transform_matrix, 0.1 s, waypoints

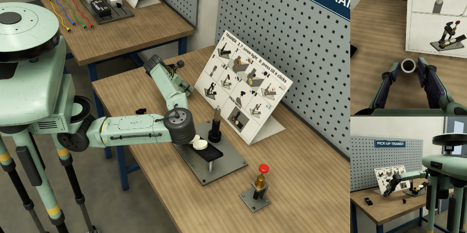R 648 359 35, 55 33 -77, 50 -86 0, 44. Base. Camera 469 -876 1037, 8 72 -69, 99 -10 1
matrix: 0.662 0.504 0.555 0.648 0.385 -0.864 0.326 0.359 0.643 -0.002 -0.766 0.035; gripper: 0.044
base: 0.000 0.000 0.000

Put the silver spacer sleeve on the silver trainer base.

matrix: 0.666 0.496 0.557 0.649 0.383 -0.868 0.314 0.359 0.640 0.004 -0.768 0.035; gripper: 0.022
base: -0.001 0.000 0.000
